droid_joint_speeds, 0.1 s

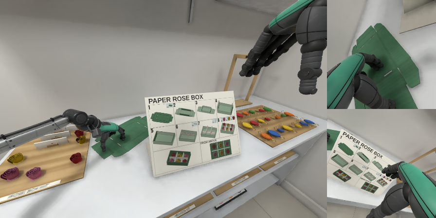R joints 127 63 -52 116 95 -115 52, 399 -244 1173, 0 0 -100, 100 0 0, 96, tips 15 -12 123, 21 106 124, 4 106 125, -13 107 122, -28 104 102. L joints 93 43 -83 79 88 -50 -14, 664 149 796, 4 2 -100, -69 73 -1, 81, tips 16 3 124, 23 -94 125, 6 -93 125, -9 -40 65, -21 -39 59. Torso joints 149. Base. Head -8 13. Camera 208 -14 1214, 87 -14 -46, -14 -99 4

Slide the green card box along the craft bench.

[0.00, 0.00, 0.00, 0.00, 0.00, 0.00, 0.00, 0.00, 0.000, 0.000, 0.000, 0.000, 0.000, 0.000, 0.000, 0.000, 0.000, 0.000, 0.000, 0.000, 0.000, 0.000, 0.000, 0.03, 0.04, -0.06, 0.16, -0.22, 0.04, 0.40, 0.13, 0.000, 0.000, 0.000, 0.000, 0.000, 0.000, 0.000, -0.013, -0.002, 0.000, 0.000, 0.000, 0.000, 0.000, 0.000, 0.000, 0.000, 0.000, 0.00, 0.00, 0.00]
